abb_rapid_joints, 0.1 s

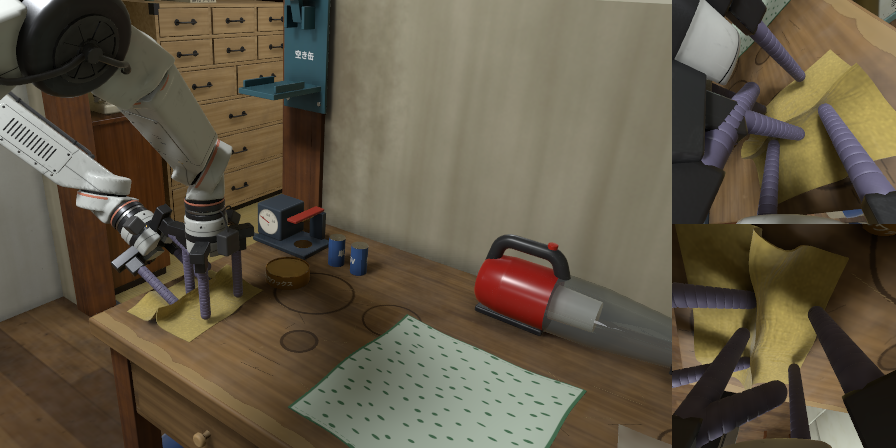R joints 116 4 26 73 -19 -60 -20, 707 -111 20, 0 -2 -100, 92 -38 1, 80. L joints 104 14 35 76 53 -40 37, 701 -77 39, 11 -86 -50, -89 14 -43, 80. Torso joints 678. Camera 163 -763 529, 74 54 -40, 60 -80 4
T_ROB_R: MoveAbsJ [115.8,4.4,26.2,72.8,-18.8,-59.9,-19.6], vmax, fine, tool0;
T_ROB_R: g_MoveTo 79.6;
T_ROB_L: MoveAbsJ [103.7,13.7,35.4,76.1,52.6,-40.3,36.8], vmax, fine, tool0;
T_ROB_L: g_MoveTo 80.0;
Set_torso [678.4];

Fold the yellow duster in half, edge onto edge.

T_ROB_R: MoveAbsJ [118.2,4.2,26.6,74.5,-17.8,-60.7,-18.7], vmax, fine, tool0;
T_ROB_R: g_MoveTo 80.1;
T_ROB_L: MoveAbsJ [106.3,14.9,35.3,78.9,52.4,-40.0,37.3], vmax, fine, tool0;
